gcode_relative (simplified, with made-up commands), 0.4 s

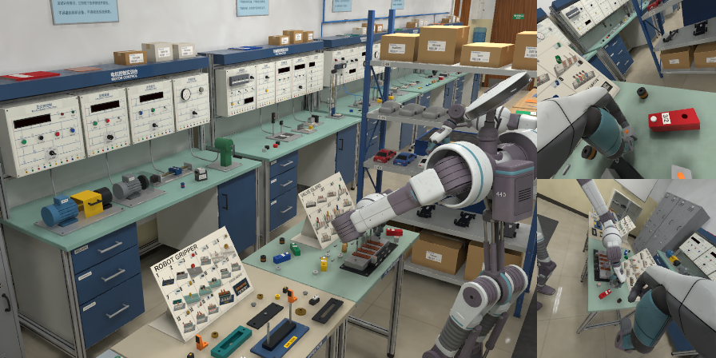R 598 -401 384, 0 0 -100, 17 99 0, 22, tips 24 29 133, 25 88 135, 9 54 92. L 639 -55 30, -1 0 -100, -99 17 1, 6, tips 21 -41 153, 23 -79 154, 9 -54 84. Base. Camera -1105 1653 1169, 81 -49 -34, -52 -86 0

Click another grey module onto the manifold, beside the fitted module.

T1 G91 G1 X0.0 Y0.0 Z0.0 A0.0 B0.0 C0.0 S21.9
T2 G91 G1 X-36.8 Y31.5 Z49.6 A-0.1 B-0.1 C-10.2 S0.0
T2 M100 (middle) 0.1 -0.1 -3.2
